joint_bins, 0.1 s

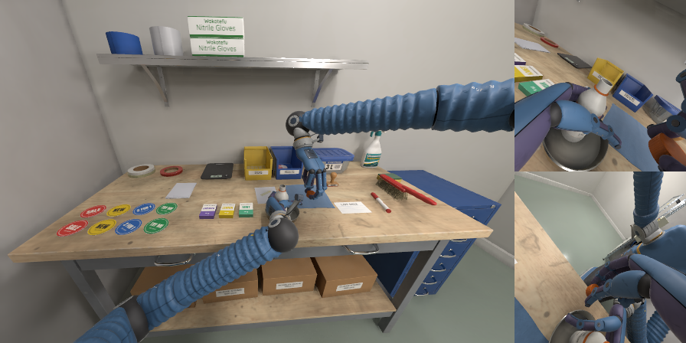R joints 133 37 -122 97 138 -108 -142, 654 -231 132, 0 0 -100, -97 -22 0, 22, tips 15 27 145, 24 63 143, 6 63 143, -9 36 58. L joints 57 11 -61 118 -17 -86 138, 713 -185 60, 67 -70 -26, -72 -69 0, 51, tips 14 -5 144, 23 -76 142, 6 -66 141, -11 -74 138. Torso joints 230. Camera 161 -10 443, 90 -7 -42, -7 -100 1

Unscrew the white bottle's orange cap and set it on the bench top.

126 132 124 132 126 135 132 15 128 128 128 128 128 128 128 128 128 128 128 128 128 128 128 128 128 128 128 169 128 129 128 128 128 128 128 125 129 128 125 128 128
